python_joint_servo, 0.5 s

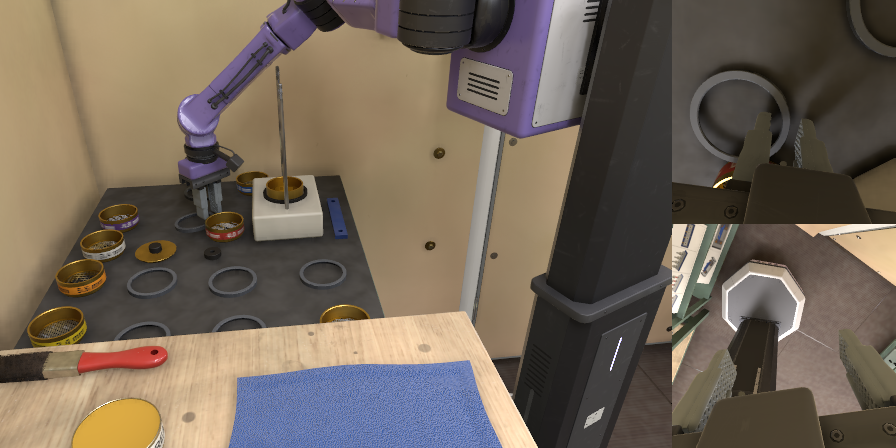R joints 154 31 56 136 -23 -74 77, 290 -80 1126, 0 0 -100, 34 -94 0, 94. L joints 92 -2 -45 75 -120 55 118, 496 481 803, 2 1 -100, 33 -94 0, 24. Torso joints 826. Base. Camera -528 729 1339, 76 -42 -49, -48 -88 -1
right.servo_j([2.696, 0.539, 0.977, 2.375, -0.406, -1.286, 1.342])
right.gripper.move(0.094)
left.servo_j([1.603, -0.030, -0.790, 1.305, -2.095, 0.954, 2.063])
left.gripper.move(0.024)
torso.move(0.826)
base.move(0.000, 0.000, 0.000)

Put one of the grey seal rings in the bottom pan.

left.servo_j([1.610, -0.032, -0.794, 1.307, -2.101, 0.961, 2.064])
left.gripper.move(0.000)
base.move(0.000, 0.000, -0.001)
